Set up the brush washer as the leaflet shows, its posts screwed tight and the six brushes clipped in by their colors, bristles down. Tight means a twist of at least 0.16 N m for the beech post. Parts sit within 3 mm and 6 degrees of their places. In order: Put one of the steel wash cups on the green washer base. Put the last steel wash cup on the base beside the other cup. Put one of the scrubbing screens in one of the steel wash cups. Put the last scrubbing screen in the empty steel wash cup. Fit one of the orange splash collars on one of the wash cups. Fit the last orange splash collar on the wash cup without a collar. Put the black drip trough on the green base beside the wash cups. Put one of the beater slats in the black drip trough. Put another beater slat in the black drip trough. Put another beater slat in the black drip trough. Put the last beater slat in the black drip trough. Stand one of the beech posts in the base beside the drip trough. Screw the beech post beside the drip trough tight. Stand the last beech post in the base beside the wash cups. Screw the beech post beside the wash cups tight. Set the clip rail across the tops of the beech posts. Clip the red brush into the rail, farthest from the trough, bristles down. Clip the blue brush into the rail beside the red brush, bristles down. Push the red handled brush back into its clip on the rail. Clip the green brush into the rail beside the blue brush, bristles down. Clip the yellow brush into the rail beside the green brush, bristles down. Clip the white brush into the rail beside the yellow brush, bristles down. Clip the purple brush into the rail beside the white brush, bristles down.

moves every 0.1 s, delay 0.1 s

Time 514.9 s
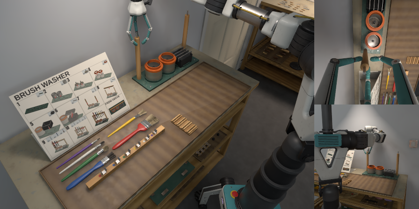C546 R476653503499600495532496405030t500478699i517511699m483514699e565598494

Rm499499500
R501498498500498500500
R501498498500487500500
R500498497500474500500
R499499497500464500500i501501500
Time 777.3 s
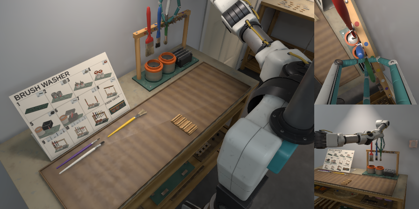C546 R514638530495599516517485597011t500487699i510506698m490506699e576599458

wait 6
Rt500504499i493495497m507497498
Rt500502499i495497498m505498499
Ri496498498m503498499
Rt500501500i497498499m503499499
Rt500501500i498499499m502499499
hold
Ri499499500m501499500
Rt500500499
hold
Rm501500499
Rt500501500i499500499
hold
hold
Ri500499500m501499500
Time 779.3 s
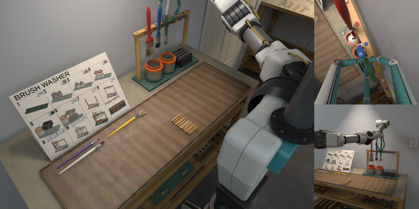C546 R514638529495599516517485597013t500487699i511507699m489507699e575599458

Rt500499500m500499500
Rt500497501i503501501m498501501
Rt500497501m497502501
Rt500496501i504502501m495503501
Rt500497500i503502500m497502500
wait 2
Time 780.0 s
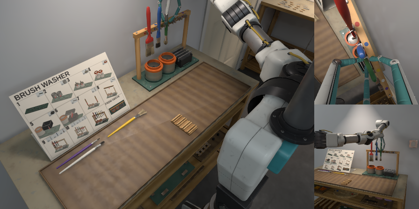C546 R514638529495599516517485597023t500482700i515509700m484509700e575599458

Rt500497500i502501500m498501500
Ri502501500
Rm498501500
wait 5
R501497498t500496500i504502500m496502500
R501495499t500498500i502501500m498501500
R502493499t500493500i507504500m494504500
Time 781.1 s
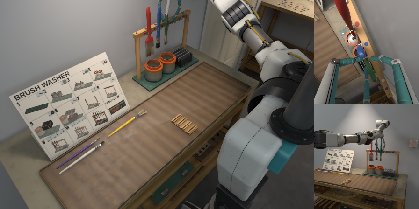C546 R514638529495599516517485597030t500478700i519511699m481511700e575599458

R503493500t500498500i502501500m498501500
R506493500t500493500i506504500m494503500
R509494501t500495500i505503500m495503500
R512494502
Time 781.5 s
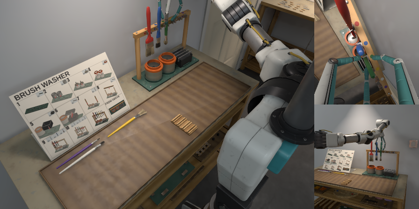C546 R515637530495599516517486597042t500472700i524514700m477514700e575598458

R514495502
R517496503
R520498502
R525499498
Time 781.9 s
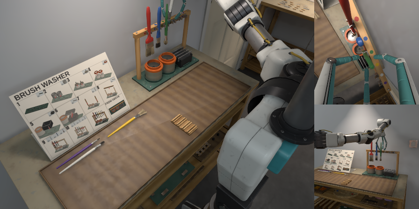C546 R519635531495599516517485597052t500468700i528516700m472516700e578598458

R528500492
R532501485
R532502478e543516502
R529505474502498502500
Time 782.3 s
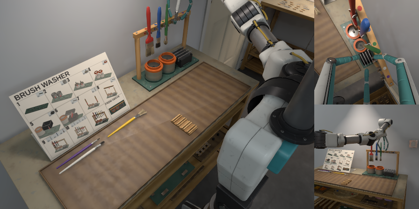C546 R527636531495599516517485597052t500468700i528516700m472516700e587601459

R524508471504495503500
R517513471507491506500
R509516471509487508500t500503500i497499500m503498500
R499521469509484510500t500506500i496497500m505497500
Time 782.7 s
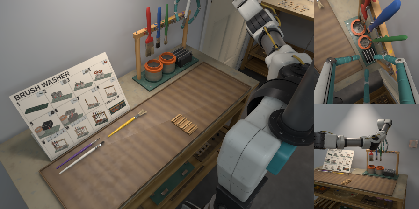C546 R536638523491598520513481597052t500468700i528516700m472516700e604608459

R490524465508483510500i496497500
R479527460506482509500t500505500i496497500m504497500
R470528456504483507500t500502499m503498499
R464529454501484505500t500502499i497499499m503498499
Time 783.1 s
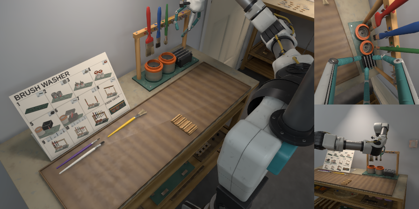C546 R533646514477593527499472596040t500474700i524513700m477513700e619616455

R462528453498485503500
R462528452496487501500t500500501i499500500m500500501
R462528450495488499500t500501501i499499501m501499501
R461527450495489497500t500504501i497498501m504498501
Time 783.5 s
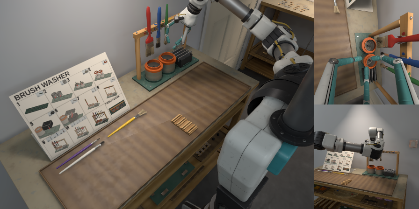C546 R521655500469592523484471594035t500476699i521512699m480512699e620621454

R460525451495490496500t500505500i496498500m505497500
R460523451495491495500t500502499i499499499m502499499e464518501
R461522450494491495500t500503499i497498499m503498499
R463523449495491495500t500501500i498499500m501500500
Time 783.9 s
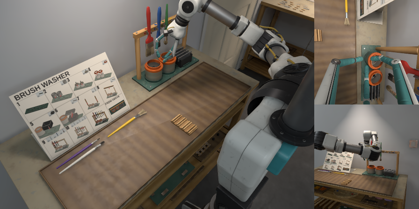C546 R509664484471595514472477593026t500480700i518510699m484509700e611627455

R464525449495490494500
R464526449496490495500
R464526450497489496500
R464528452499489498500
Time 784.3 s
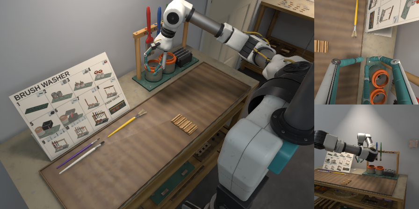C546 R497672468475597506461485591024t500481700i516509699m485509700e598632454

R465529454500488499500
R466529455500488499500
R467528454499489497500e465519489
R467525452499490494500
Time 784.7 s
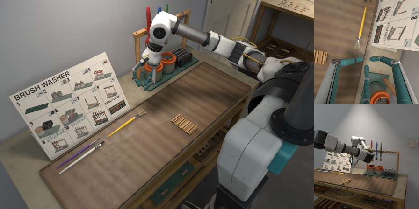C546 R486682453477597502450487585024t500481700i516509699m485509700e587637452

R466522448499491491500
R465520446501491490500
R464521444502490489500
R465522448504490489500
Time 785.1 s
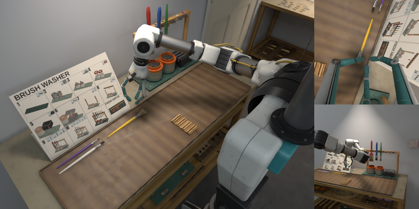C546 R476690437485599499440492579024t500481700i516509699m485509700e571641448

R468523452504490490500
R474523461505491492500
R480522469504492494500e467506480
R487520479503494496500
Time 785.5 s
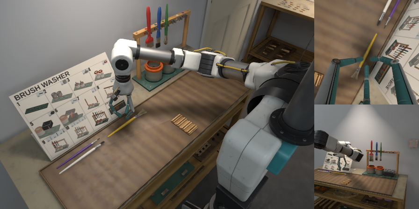C546 R466698422497600502431496572024t500481700i516509699m485509700e553641441

R492517487
R496511494
hold
hold
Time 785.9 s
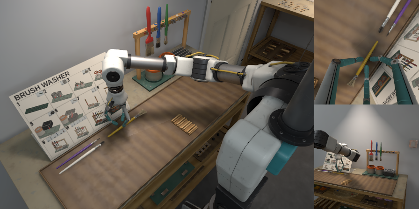C546 R463704417500600504427497568024t500481700i516509699m485509700e547643436

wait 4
R500499499
hold
hold
R499500500
R499502501
